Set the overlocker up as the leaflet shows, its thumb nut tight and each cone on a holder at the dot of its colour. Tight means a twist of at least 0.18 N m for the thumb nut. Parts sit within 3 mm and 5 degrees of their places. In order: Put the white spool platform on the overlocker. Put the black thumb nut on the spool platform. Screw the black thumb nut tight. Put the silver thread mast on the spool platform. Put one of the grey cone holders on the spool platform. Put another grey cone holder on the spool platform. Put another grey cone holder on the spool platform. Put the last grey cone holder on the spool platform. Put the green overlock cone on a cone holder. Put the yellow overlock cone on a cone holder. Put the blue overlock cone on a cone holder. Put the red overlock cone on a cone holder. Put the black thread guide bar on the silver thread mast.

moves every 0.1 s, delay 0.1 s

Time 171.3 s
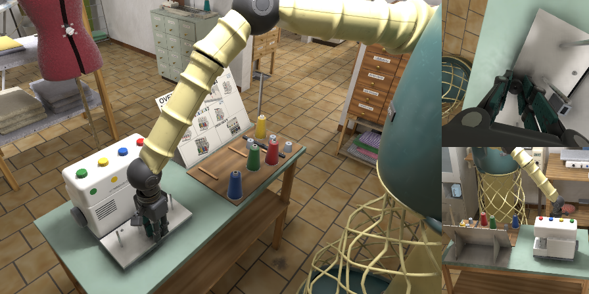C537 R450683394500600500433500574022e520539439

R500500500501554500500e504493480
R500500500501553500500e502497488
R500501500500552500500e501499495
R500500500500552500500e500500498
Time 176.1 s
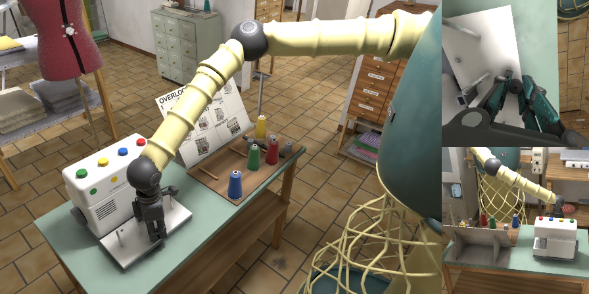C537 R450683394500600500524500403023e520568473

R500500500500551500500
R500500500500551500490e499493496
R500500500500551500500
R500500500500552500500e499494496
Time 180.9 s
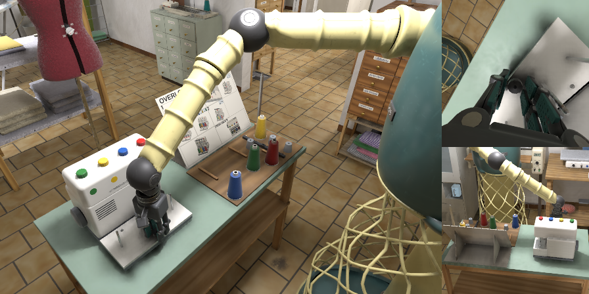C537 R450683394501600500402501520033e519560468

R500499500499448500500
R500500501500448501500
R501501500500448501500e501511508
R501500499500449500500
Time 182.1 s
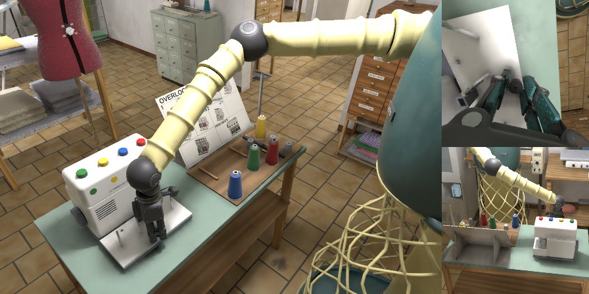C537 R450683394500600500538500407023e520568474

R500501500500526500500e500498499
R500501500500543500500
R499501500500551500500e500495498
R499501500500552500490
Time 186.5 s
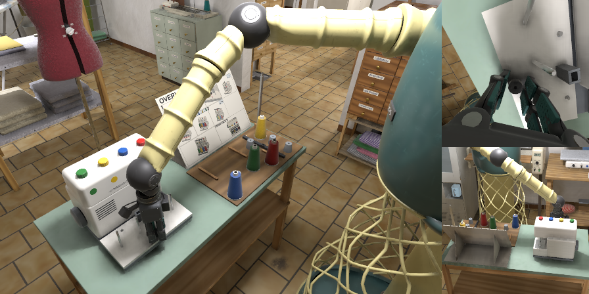C537 R450684394501600500458501591033e518556465

R500500500500449501500
R500499500500451501500
R500499500500451500500
R500500500500450500500e500509506
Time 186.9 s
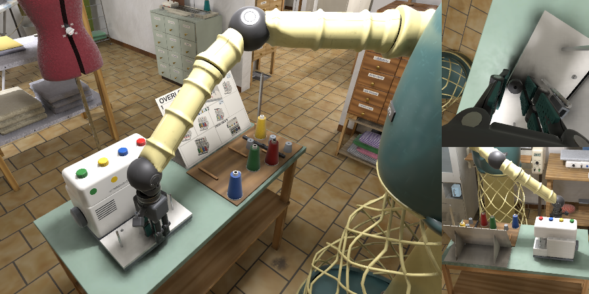C537 R450683394500600500407500537033e519559467

R500500500500449500500
R501500500500449500500
R501500500500449500500
R500501500500448500500e502512509
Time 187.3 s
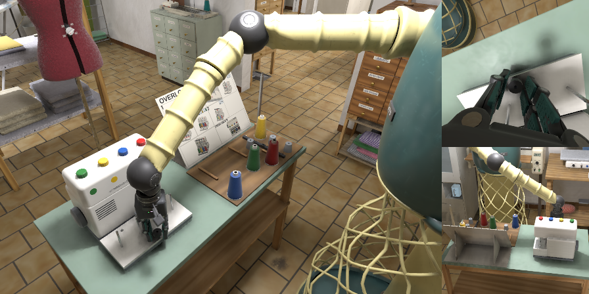C537 R451684394500600500407500463033e519561469

R499500500500449500500
R500501501500448500500e502510508
R500499499499448500500
R501501499500449500500e502509506
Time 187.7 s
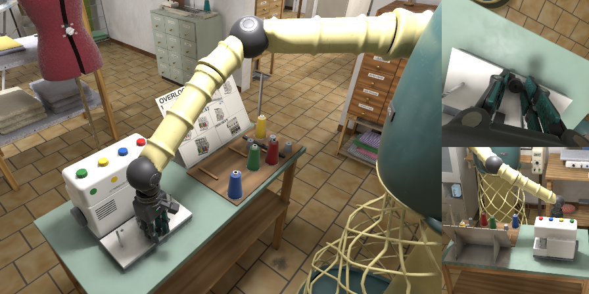C537 R450684394501600500460500408033e519566472

R500500500500449501500
R500501500500448500500e501506503
R500500500500453500483
R500500500500475500500
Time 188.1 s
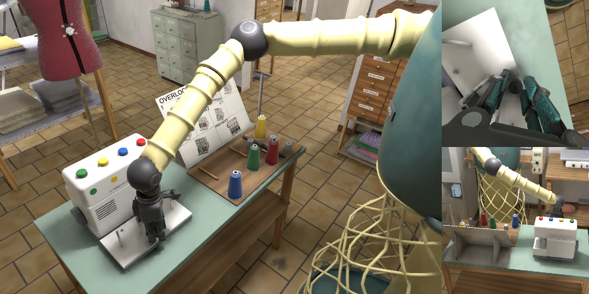C537 R450684394500600500533500406033e520569474

R500499500500501500500
R501500500500526500500e500499500
R501500500500544500500
R500500500500550500500e499497497
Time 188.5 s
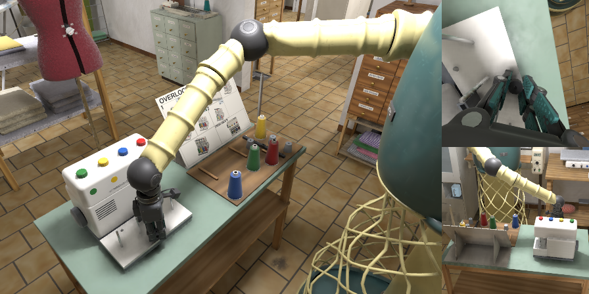C537 R450684394500600500503500400022e520567473

R500499500500552500500
R500499500500552500500e499493496
R500500500500552500492
R500499500500552500500e499493496
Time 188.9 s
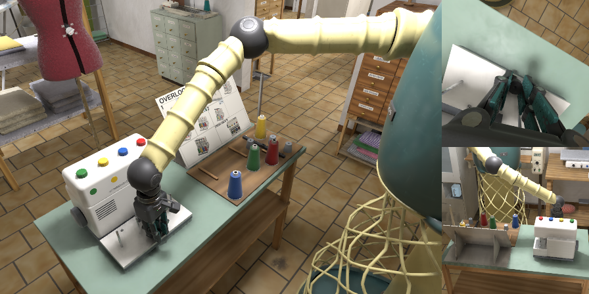C537 R450684394500600500432500427022e519565471

R500499500500551500500
R500499500500552500500e499492495
R500499500500552499500
R500499500500552499500e499493494
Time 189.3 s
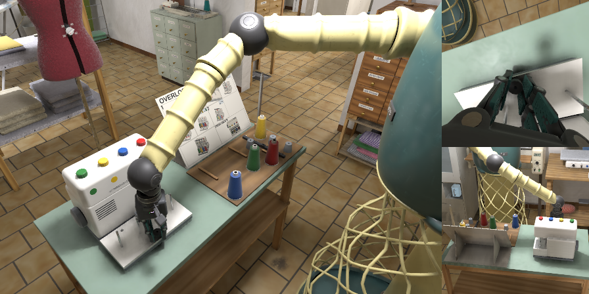C537 R450684394500600499400500495022e519561469

R500499500501551499500
R500499500501551499500e500490492
R500499500500551500500
R500499500500552500500e499490491
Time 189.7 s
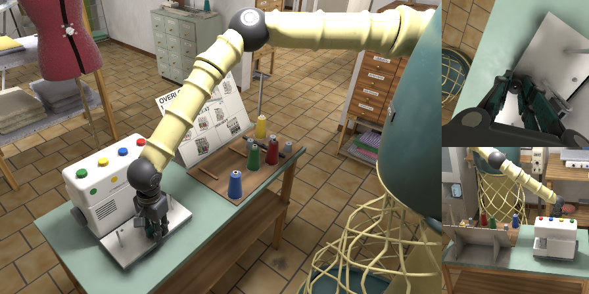C537 R450684394500600499425500566022e518557466

R500499500500553500500
R500499500500554499500e499489488
R500499501500555499500
R501499501500555500500e499488487
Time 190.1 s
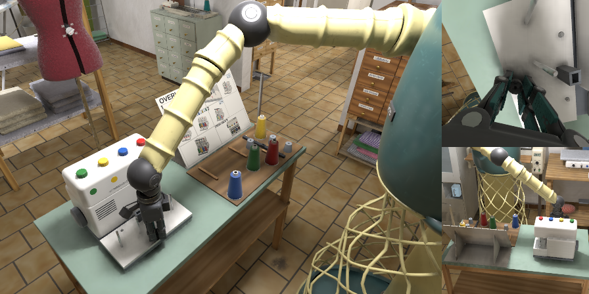C537 R450684394500600499495501600022e518552461

R501499501501554500500
R501499500501554499500e500489484
R500499500500554499500
R500499500501554500500e501488482
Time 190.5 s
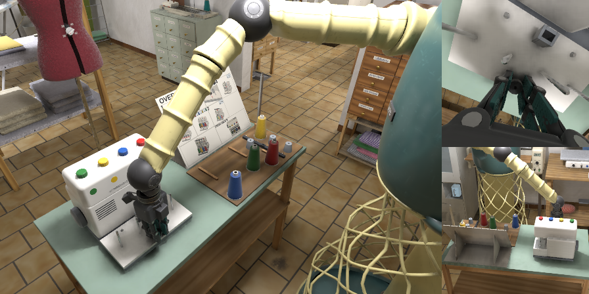C537 R450684394500600499569501572022e518547455

R500499500501555500500
R500499500501554499500
R500499500500553499500e502488478
R500499500501544500500
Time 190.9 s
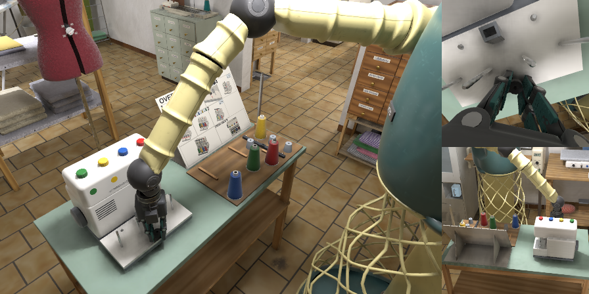C537 R450684394500600499600500499022e519542446

R500499500501523500500
hold
hold
R499499500500497500514
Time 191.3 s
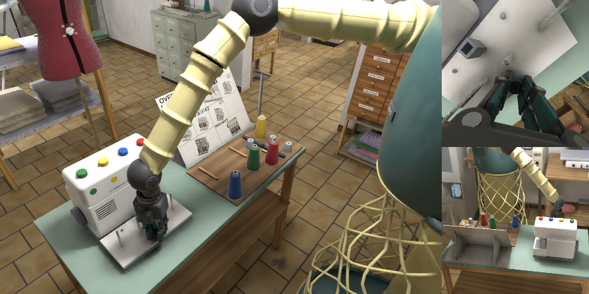C537 R450684394500600500598500479022e519541443

R500499500500490500511e499504510
R500499500500473500500e497513525
R501500500500456500500e497516528
R500500501500448500500
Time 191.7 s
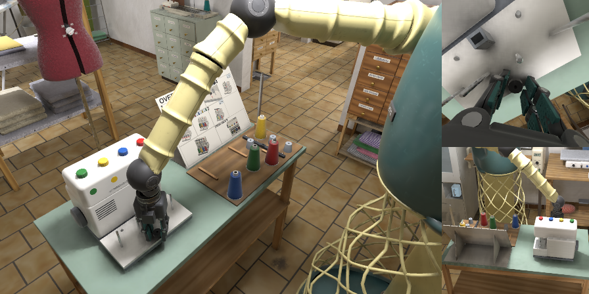C537 R450684394500600500600500507033e519543448

R501500500500446500500e499513520
R500500499500446500500
R501500500500446500500e500513518
R500500500499446500500
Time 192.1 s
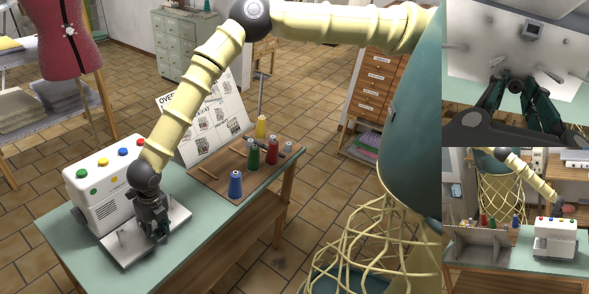C537 R450684394500600500555500583033e518550458

R500500500499446500500e500513515
R500500500500445500500
R500500500500446501500e500511511
R500500500500447501500e500513512
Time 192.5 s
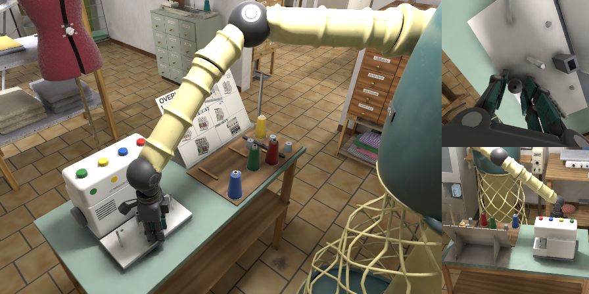C537 R450684394500600500478500597033e518555464

R501500500500448500500
R500500500500450500500
R500501500500452500500
R500500500500452500500
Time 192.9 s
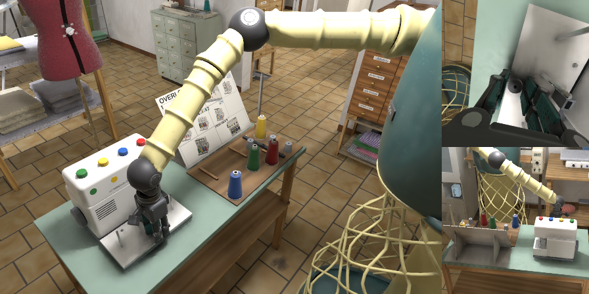C537 R450684394500600500417500555033e519559467

R500499500500451500500
R500500499500449500500e500509507
R501500499500448500500
R501501499499448500500e501509507
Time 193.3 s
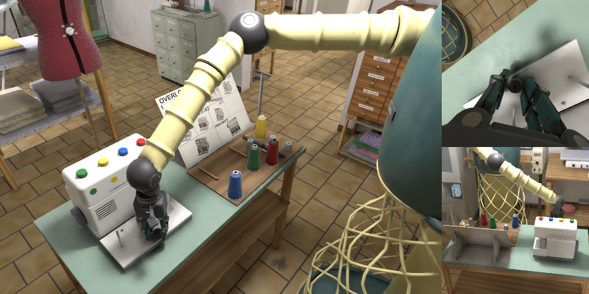C537 R450684394501600500401501483033e519562469

R499499500499449500500e501509507
R500500501500449500500e502510508
R500499500500448501500
R501501500500448500500e501507504
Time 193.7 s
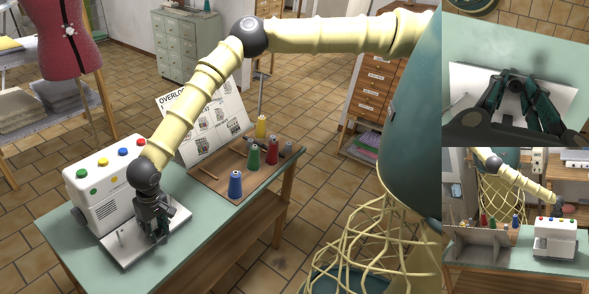C537 R450684394500600500442500419033e519566472

R500500499500449500500
R500500500500449500500e501507504
R500499500500449500500
R500500500500453500483e502507505
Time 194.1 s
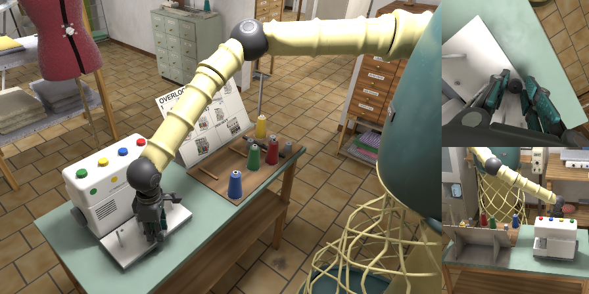C537 R450684394500600500515500401033e520568473

R500499500499473500500
R500501500500498500500
R500500500500523500500
R500501500500542500500e499496497
